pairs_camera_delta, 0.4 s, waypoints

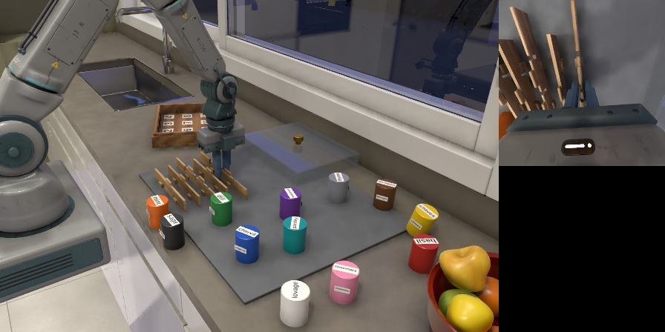R -70 13 1126, 0 89 46, 85 -25 47, 12. Base. Camera 563, 0 -89 -46

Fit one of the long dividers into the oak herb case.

position x=-1 y=-6 z=-3 rotation rx=+0.0 ry=-0.1 rz=+0.2 grip=-12 | base forward=+0 left=+0 turn_left=+0.0
